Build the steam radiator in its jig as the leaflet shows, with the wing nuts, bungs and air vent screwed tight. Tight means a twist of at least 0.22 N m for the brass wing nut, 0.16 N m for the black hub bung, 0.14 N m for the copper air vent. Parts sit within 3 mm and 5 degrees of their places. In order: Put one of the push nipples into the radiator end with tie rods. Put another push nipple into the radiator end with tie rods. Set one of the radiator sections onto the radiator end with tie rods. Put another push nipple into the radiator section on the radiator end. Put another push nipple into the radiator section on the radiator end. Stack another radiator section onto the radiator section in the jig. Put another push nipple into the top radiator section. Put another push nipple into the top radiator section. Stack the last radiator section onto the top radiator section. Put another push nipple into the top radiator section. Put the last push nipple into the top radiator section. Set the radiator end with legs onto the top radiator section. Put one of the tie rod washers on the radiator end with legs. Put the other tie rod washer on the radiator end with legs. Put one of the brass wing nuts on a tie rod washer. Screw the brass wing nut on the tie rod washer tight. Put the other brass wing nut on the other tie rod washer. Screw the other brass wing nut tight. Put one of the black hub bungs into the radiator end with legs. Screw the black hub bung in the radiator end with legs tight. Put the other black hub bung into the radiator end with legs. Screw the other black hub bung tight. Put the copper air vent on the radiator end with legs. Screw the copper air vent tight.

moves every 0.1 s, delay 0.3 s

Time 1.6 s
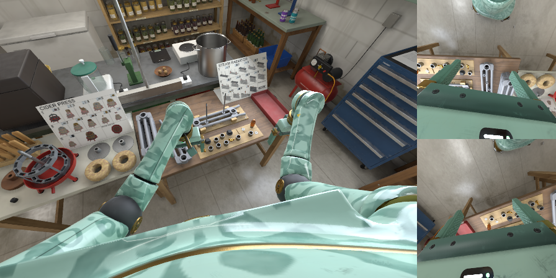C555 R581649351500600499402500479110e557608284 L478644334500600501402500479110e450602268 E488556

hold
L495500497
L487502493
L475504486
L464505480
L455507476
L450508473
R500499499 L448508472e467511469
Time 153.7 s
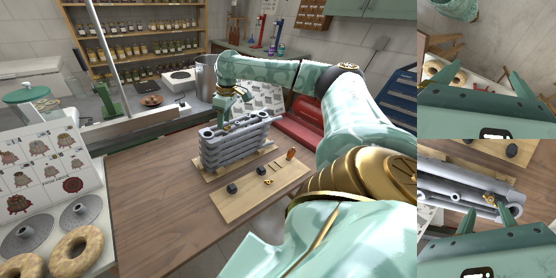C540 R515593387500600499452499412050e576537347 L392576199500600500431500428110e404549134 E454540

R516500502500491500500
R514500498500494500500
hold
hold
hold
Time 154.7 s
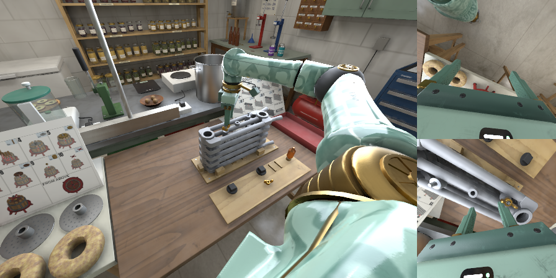C540 R522594392500600500471500404050e578538346 L392576199500600500431500428110e404549134 E454540

R490500483500491500500
R485499489500491500500
R480499496499491500500e486494508
R477500500499492500500
R477499503500492500500
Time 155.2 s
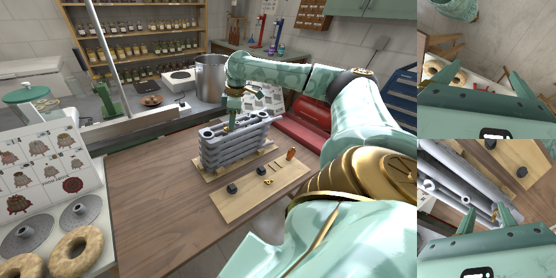C540 R523594385500600500487500401049e583539343 L392576199500600500431500428110e404549134 E454540

R482499508500491500500
R489499514500491501500
R496500518500492501500
R501500518501492500500
R508500513501491500500
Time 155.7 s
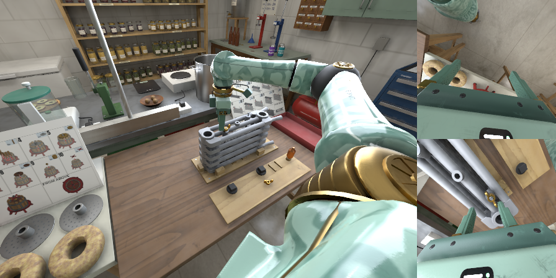C540 R512594386501600500504500400050e574537348 L392576199500600500431500428110e404549134 E454540

R515500508501491500500
R519500504500492500500
R519500502500492500500
R516500495500491500500
R510500487500491500500
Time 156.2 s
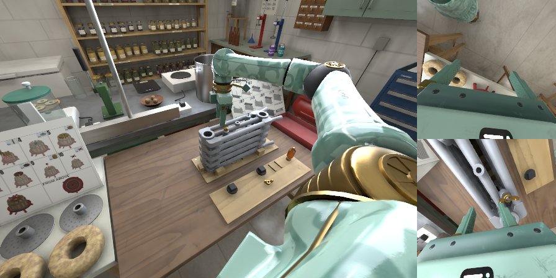C540 R514594393500600500520500402050e572538349 L392576199500600500431500428110e404549134 E454540

R506500482500491500500
R501500481500491500500
R492500483500491500500
R484500486500492500500
R479499488499492500500
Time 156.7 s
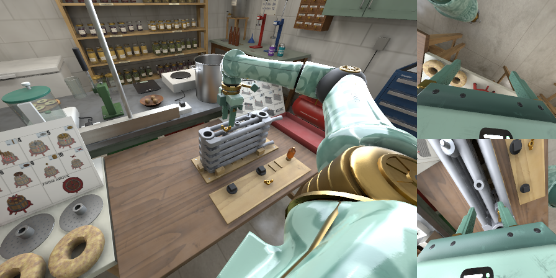C540 R521594389500600500535500406049e579539345 L392576199500600500431500428110e404549134 E454540

R479499490499491500500
R480499498500491500500
R483500507500492500500
R487500513500492501500
R492500515500491501500e487497505
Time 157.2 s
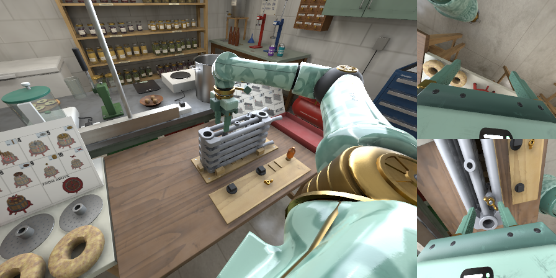C540 R513594382500600500550500414050e576539347 L392576199500600500431500428110e404549134 E454540

R500499515500491500500
R508499514501492500500
R514500513501492500500
R516500511500491500500
R516500503500491500500
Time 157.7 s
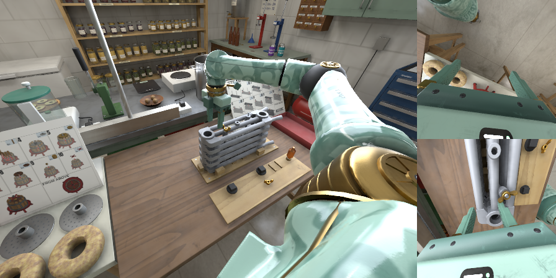C540 R508594388500600499564499423050e569537350 L392575199500600500431500428110e404549134 E454540

R516500494501491500500
R514500487501492500500
R510500483500492500500
R502500481499491500500
R495500481499492500500
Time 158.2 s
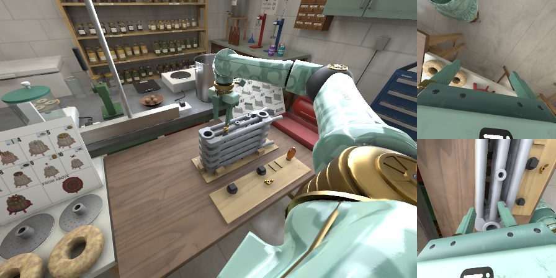C540 R515594391500600500575500434049e574539348 L392575199500600500431500428110e404549133 E454540

R496502486500495500500
R501503492
R505504496
R506503497
R503502498
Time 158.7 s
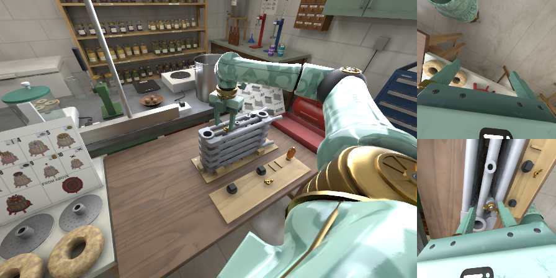C540 R516594382500600500584500445050e578539345 L392575199500600500431500428110e404549134 E454540

R501500499500500500460
R500500499500500500460
R500500499500500500460
R499499500500500500480
R500499500
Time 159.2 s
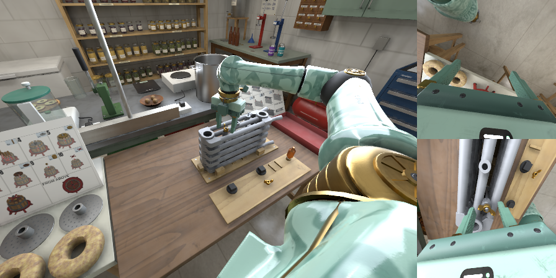C540 R518596381500600500584500445050e580540345 L392575199500600500431500428110e404549134 E454540

hold
hold
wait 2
R500499500500520500500
R500499500499541500500
R500499500499549500500
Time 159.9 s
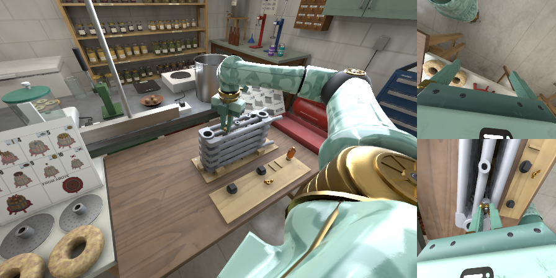C540 R518596381500600500584500445015e580540345 L392575199500600500431500428110e404549134 E454540

R500499500500549500500
R500499500500549499500e499495501
R500499500500549499500
R500499500500549500500
R500499500500549500500
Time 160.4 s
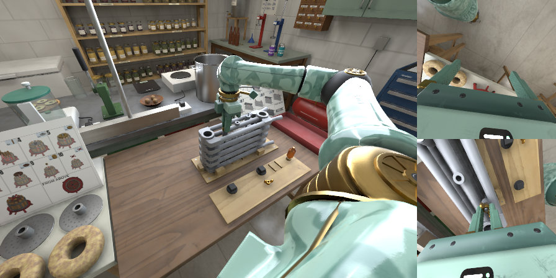C540 R518596381500600500523500403015e580540344 L392575199500600500431500428110e404549134 E454540

R500499499500549500500
R500499499500549500500
R500499499499549500500
R500499499499549500500
R500499499500549500500
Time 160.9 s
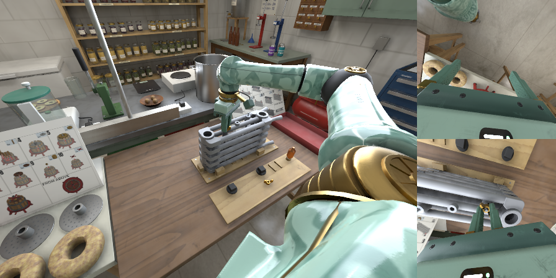C540 R517596381500600500437500423015e580539344 L392575199500600500431500428110e404549133 E454540

R499499499500549500500
R499499499500550500500e500495501
R500499500500496500500
hold
hold
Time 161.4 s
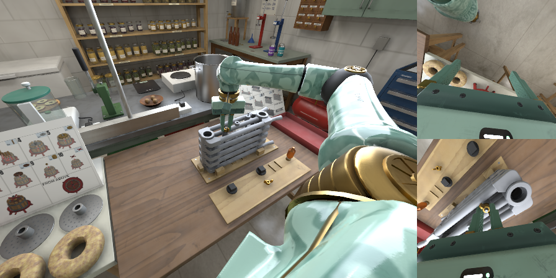C540 R518596381500600500400500502015e580538345 L392575199500600500431500428110e404549134 E454540

hold
hold
R500500500500498500531
hold
hold
hold
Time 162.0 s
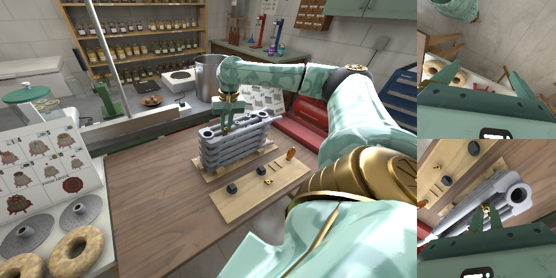C540 R518596381500600500400500490015e580538345 L392575199500600500431500428110e404549134 E454540

R501499499
R500492499
R500482499
R503475498
R507471496500500500506
R513480492
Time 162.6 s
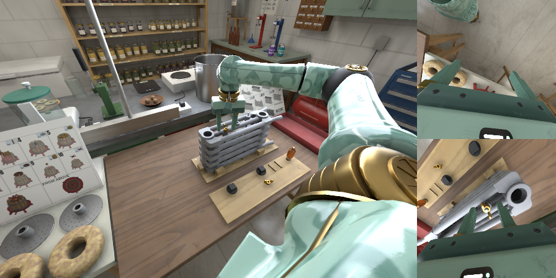C540 R518595381500600500401500489046e580538345 L392575199500600500431500428110e404549134 E454540

R520494488500499500500
R529511483
R535524480500499500500
R538532477499498500500
R540534476
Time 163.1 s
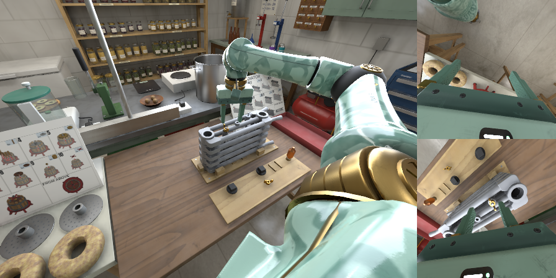C540 R523585378500600501401500488052e585537342 L392576199500600500431500428110e404549134 E454540

R541535475500498500500
R540535476500498500500
R539537477e525515461
R537539478500499500500e521516462
R530543481e515514468
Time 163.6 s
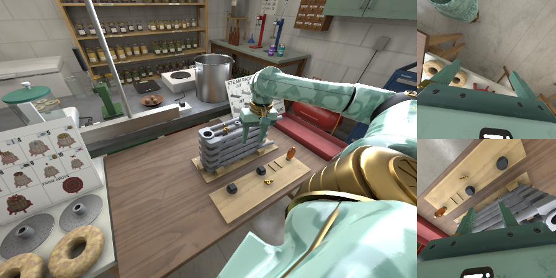C540 R543601366500600501401500485052e604546325 L392575199500600500431500428110e404549134 E454540

R523545486500499500500e509514477
R514541492e503511489
R508537495e499510497
R504528497e498502503
R502519499500500500500e497495508
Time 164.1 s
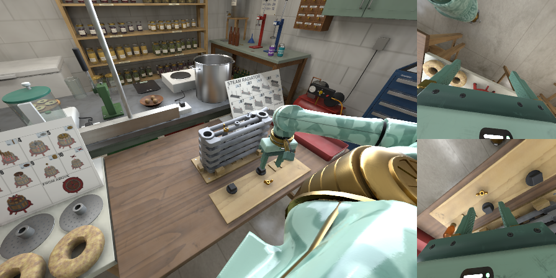C540 R561624355500600500401500483052e614554308 L392576199500600500431500428110e404549134 E454540

R501510500e498493507
hold
hold
hold
R499506500500503500500e499495505
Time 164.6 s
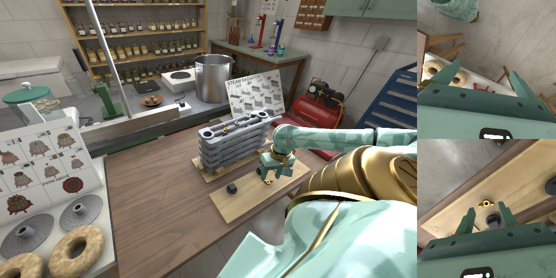C540 R563638354500600500402500482052e613555309 L392576199500600500431500428110e404549134 E454540

R499514500500506500500e496492511
R500517501500505500500e494489515
R501514500e494491513
R501508500e497494507
R500502500500500500460e499499502
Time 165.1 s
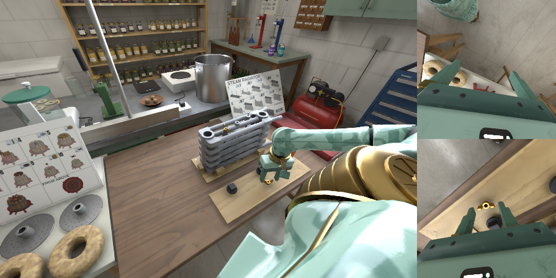C540 R563642354500600500401500488052e612553312 L392575199500600500431500428110e404549134 E454540

R500500500500500500460
R500500500500500500460
hold
R500498500
R499490501e502495499
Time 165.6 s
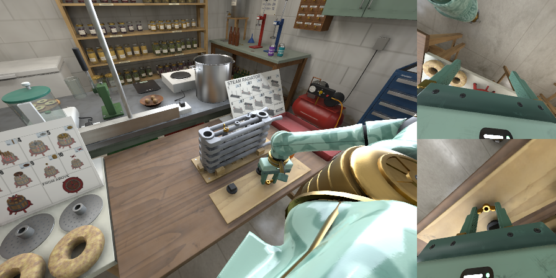C540 R563645354500600500401500488038e610550315 L392575199500600500431500428110e404549134 E454540

R498480504e503492499
R496468511
R494458517
R492450521
R491447522e497496505
R491445523e494497509
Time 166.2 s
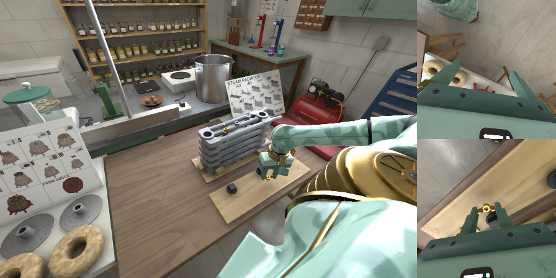C540 R562637357500600500401500488038e611548315 L392576199500600500431500428110e404549134 E454540

R491445524500499500500e492495512
R490446526500495500500e488495518
R490449527500490499500
R489458529500479499500
R488471530500468500500
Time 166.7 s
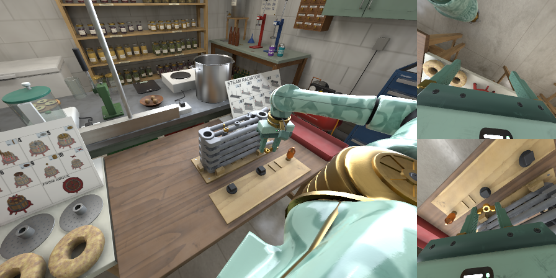C540 R558608369499600500401499488038e609545318 L392576199500600500431500428110e404549134 E454540

R489484528500461500500
R490492526501458500500
R490497525501457500500
R490497525501456500500
R491497524501457500500
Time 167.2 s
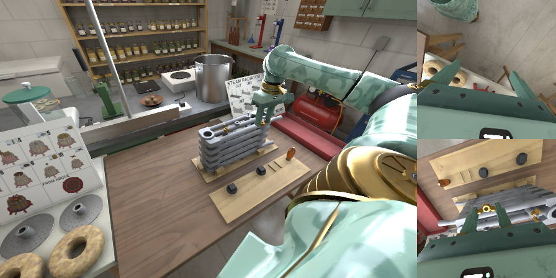C540 R552589384500600499416499445038e600542330 L392576199500600500431500428110e404549134 E454540

R491497524501457501500
R491498524501457501500
R491498523502460500500
R492498520502465500500
R494498516501472500500e486494509
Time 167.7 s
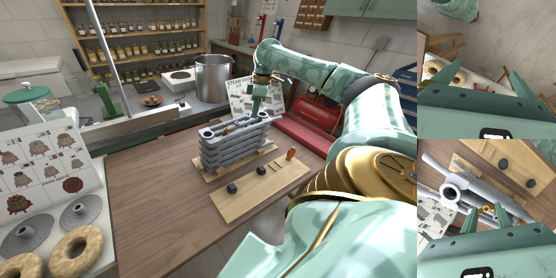C540 R547588397500600499482499402038e589540339 L392576199500600500431500428110e404549134 E454540

R497498512501480500500e489496505
R498498508501486500500
R499500503
R499499501500498500500
hold
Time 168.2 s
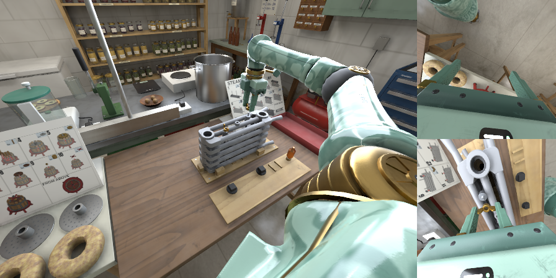C540 R543586407500600499540500408038e580539345 L392575199500600500431500428110e404549134 E454540

hold
R505506502501500500500
R509511503
R507513502
R503513501
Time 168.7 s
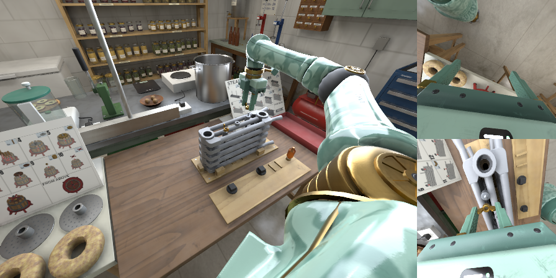C540 R543587408500600500545500411038e579539345 L392576199500600500431500428110e404549134 E454540

R500512500
R500511500500504500500
R500507500500523500500
R500502500500544500500
R500502500500554500500
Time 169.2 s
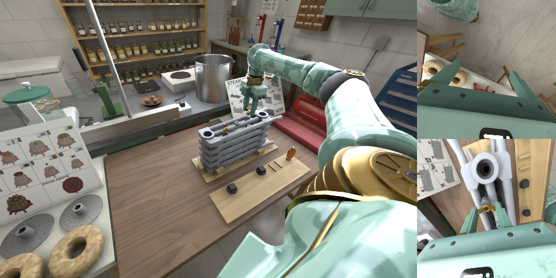C540 R545594409500600500545500411038e580540345 L392576199500600500431500428110e404549134 E454540

R500502500499556500500
R501502500499557500500
R501502500499556500500
R501502500499556500500e501496499
R500502499499557500500
